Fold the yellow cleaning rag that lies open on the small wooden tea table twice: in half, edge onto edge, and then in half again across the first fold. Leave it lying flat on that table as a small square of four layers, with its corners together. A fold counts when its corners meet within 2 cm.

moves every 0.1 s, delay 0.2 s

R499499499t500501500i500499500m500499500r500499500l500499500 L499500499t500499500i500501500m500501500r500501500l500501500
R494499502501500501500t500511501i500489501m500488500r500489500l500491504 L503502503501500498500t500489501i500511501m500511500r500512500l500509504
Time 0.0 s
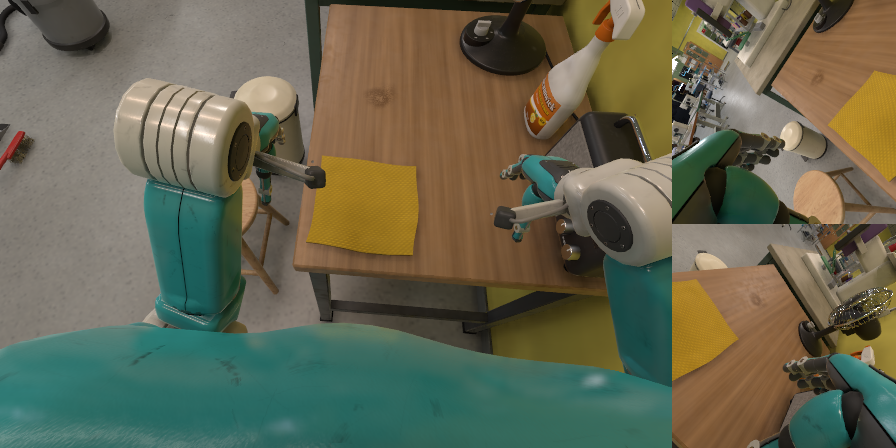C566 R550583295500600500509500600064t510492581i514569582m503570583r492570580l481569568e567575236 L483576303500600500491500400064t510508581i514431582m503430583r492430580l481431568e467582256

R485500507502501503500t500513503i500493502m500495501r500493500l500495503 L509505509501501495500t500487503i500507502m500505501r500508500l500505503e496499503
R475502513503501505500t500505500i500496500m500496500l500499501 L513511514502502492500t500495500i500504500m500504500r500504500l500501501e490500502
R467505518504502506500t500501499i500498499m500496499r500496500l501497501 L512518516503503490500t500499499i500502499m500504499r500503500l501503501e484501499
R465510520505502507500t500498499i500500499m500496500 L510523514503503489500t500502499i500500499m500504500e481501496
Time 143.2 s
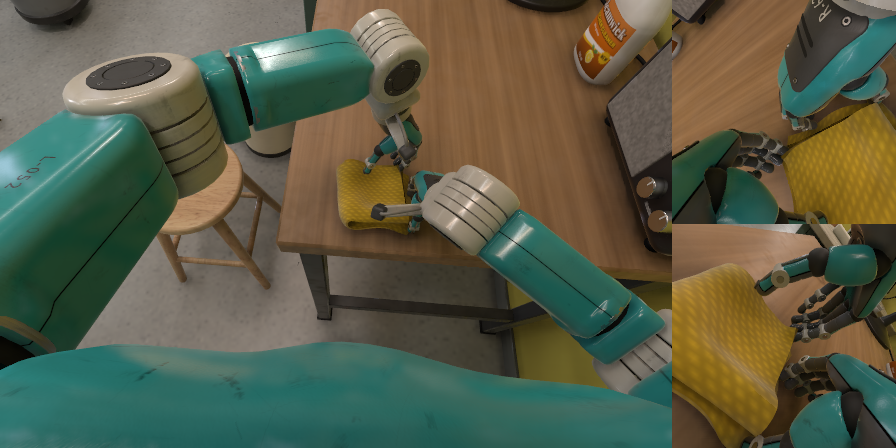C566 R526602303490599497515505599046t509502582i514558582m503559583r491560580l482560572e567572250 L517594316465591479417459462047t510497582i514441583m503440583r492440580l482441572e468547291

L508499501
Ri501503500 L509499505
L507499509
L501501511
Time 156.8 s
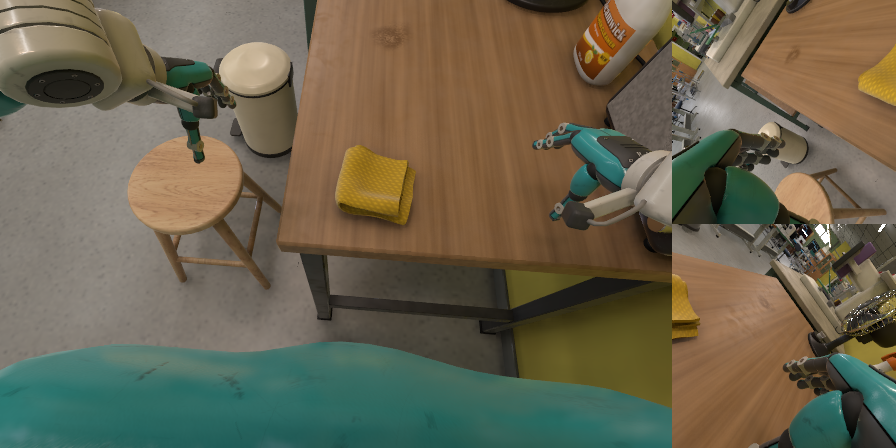C566 R555574298493598517498482598064t510492581i514570582m503570583r491570580l481569568e593530234 L469569311505599492478493403064t510508581i514431582m503430583r492430580l481431568e416532268

hold
hold
hold
hold
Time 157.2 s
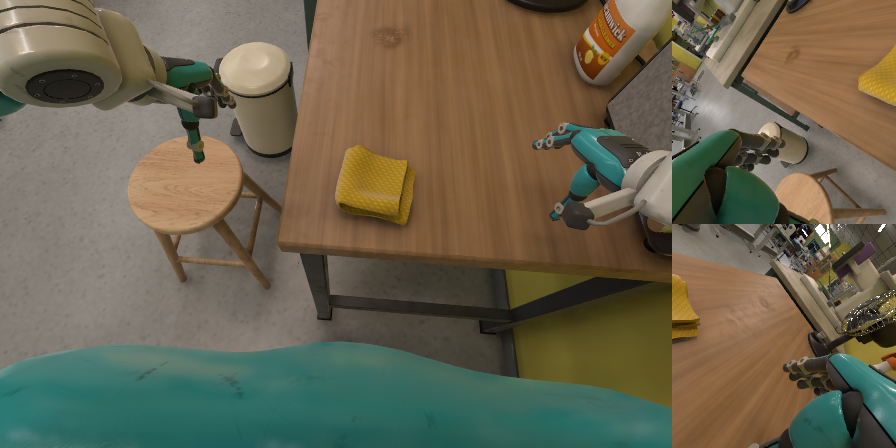C566 R555574298493598517498482598064t510492581i514570582m503570583r491570580l481569568e593530234 L469569311505599492478493403064t510508581i514431582m503430583r492430580l481431568e416532268

done
